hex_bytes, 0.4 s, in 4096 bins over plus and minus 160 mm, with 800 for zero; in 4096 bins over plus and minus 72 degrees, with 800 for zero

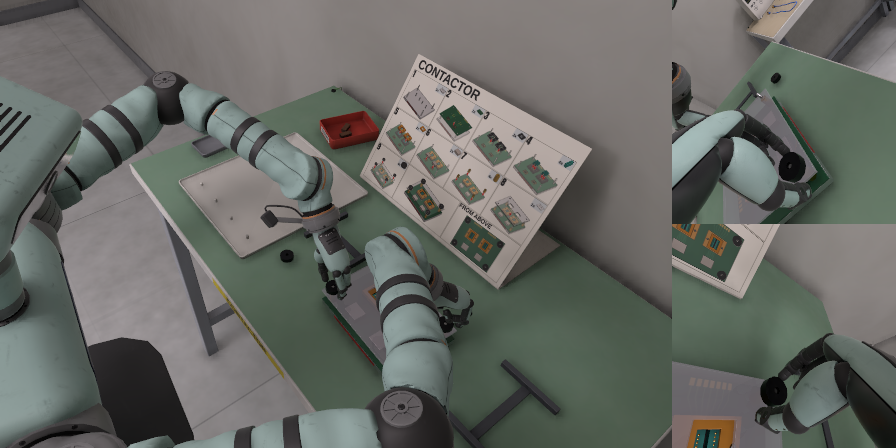R 181 728 501, 0 100 -1, 100 0 1, 22, tips 13 15 105, 13 63 105, 6 36 62. L -7 730 582, -1 100 0, -57 -1 82, 21, tips 12 -16 104, 13 -63 105, 5 -36 62. Base. Camera 1647, 0 70 71, 100 0 0

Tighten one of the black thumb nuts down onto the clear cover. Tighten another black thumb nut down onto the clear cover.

7FD80680A808803427B7380080080080080080080080080080A7FA7FA80080242EBAF800800800800800800800800800800800800
